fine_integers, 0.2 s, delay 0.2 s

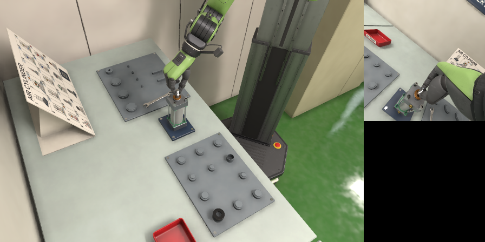R 463 -303 185, 0 0 -100, 82 -57 0, 0, tips 14 37 124, 16 56 125, 7 45 63, -10 43 55. Base. Camera 1134 -62 881, -61 -20 -77, -35 94 3
46301,-30291,18490,-27783,-14598,0,0,1423,3696,12368,1650,5590,12544,659,4470,6314,-992,4305,5523,0,0,0

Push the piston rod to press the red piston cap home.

46197,-30268,18396,-27772,-14576,47,312,1420,3316,12385,1717,5926,12572,759,4470,6314,-991,4309,5515,9,0,-1
